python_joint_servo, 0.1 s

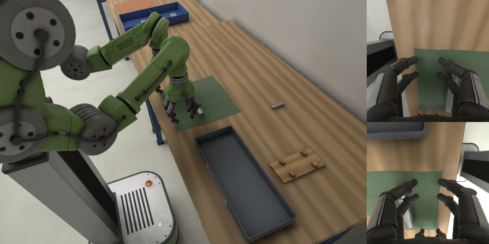R joints -29 -41 73 74 130 135 -22, 354 -44 911, 0 0 -100, -100 -1 0, 40, tips 18 -28 147, 18 28 146, -18 28 147, -18 -28 147. L joints -10 -36 49 99 121 147 -49, 349 151 899, 0 0 -100, 100 1 0, 40, tips 18 28 147, 18 -28 146, -18 -28 146, -18 28 146. Torso joints 775. Base. Camera 203 -609 1498, 18 66 -73, 94 -34 -8
right.servo_j([-0.513, -0.713, 1.275, 1.295, 2.260, 2.357, -0.375])
right.gripper.move(0.040)
right.move_thumb(0.018, -0.028, 0.147)
right.move_index(0.018, 0.028, 0.146)
right.move_middle(-0.018, 0.028, 0.147)
right.move_ring(-0.018, -0.028, 0.147)
left.servo_j([-0.168, -0.621, 0.850, 1.730, 2.112, 2.562, -0.859])
left.gripper.move(0.040)
left.move_thumb(0.018, 0.028, 0.147)
left.move_index(0.018, -0.028, 0.146)
left.move_middle(-0.018, -0.028, 0.146)
left.move_ring(-0.018, 0.028, 0.146)
torso.move(0.775)
base.move(0.000, 0.000, 0.000)

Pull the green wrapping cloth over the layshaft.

right.servo_j([-0.506, -0.707, 1.225, 1.310, 2.292, 2.309, -0.350])
right.move_ring(-0.018, -0.027, 0.147)
left.servo_j([-0.177, -0.603, 0.810, 1.739, 2.140, 2.528, -0.823])
left.move_index(0.018, -0.028, 0.147)
left.move_middle(-0.018, -0.028, 0.147)
left.move_ring(-0.018, 0.028, 0.147)
